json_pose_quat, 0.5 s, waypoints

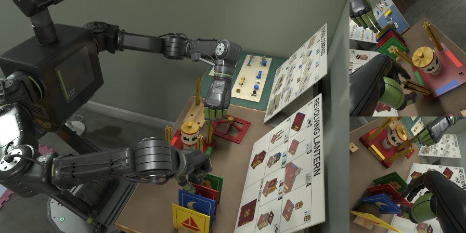R 615 -235 951, 31 0 -95, 0 100 0, 14, tips 14 32 124, 23 62 125, 6 61 125, -10 40 66, -21 39 59. L 574 54 917, 1 0 -100, -1 100 0, 16, tips 15 -25 124, 15 -68 126, 7 -44 72, -10 -41 65, -22 -40 58. Base. Camera 747 -643 1540, -30 70 -65, 92 38 -2
{"right": {"position": [0.615, -0.235, 0.951], "rotation": [0.157, 0.000, 0.988, 0.001], "gripper": 0.014, "thumb": [0.014, 0.032, 0.124], "index": [0.023, 0.062, 0.125], "middle": [0.006, 0.061, 0.125], "ring": [-0.010, 0.040, 0.066], "little": [-0.021, 0.039, 0.059]}, "left": {"position": [0.574, 0.054, 0.917], "rotation": [0.005, -0.003, 1.000, -0.001], "gripper": 0.016, "thumb": [0.015, -0.025, 0.124], "index": [0.015, -0.068, 0.126], "middle": [0.007, -0.044, 0.072], "ring": [-0.010, -0.041, 0.065], "little": [-0.022, -0.040, 0.058]}, "base": [0.000, 0.000, 0.000]}

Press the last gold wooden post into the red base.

{"right": {"thumb": [0.015, 0.032, 0.124]}, "left": {"position": [0.572, 0.057, 0.962], "rotation": [0.000, -0.003, 1.000, 0.000], "thumb": [0.015, -0.024, 0.124], "index": [0.015, -0.069, 0.126], "middle": [0.006, -0.044, 0.074], "little": [-0.021, -0.039, 0.060]}}
